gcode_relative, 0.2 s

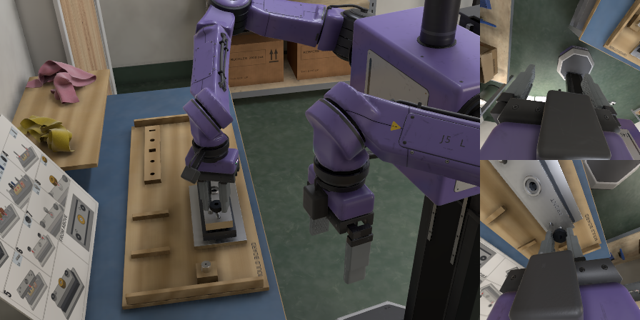R 474 -72 108, 0 0 -100, -84 54 0, 27. L 401 286 269, 0 0 -100, 0 -100 0, 94. Base. Camera 707 806 837, -26 -78 -57, -94 35 -5

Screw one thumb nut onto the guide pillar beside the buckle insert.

T1 G91 G1 X-0.6 Y0.8 Z-4.1 A0.0 B0.0 C0.0 S0.0
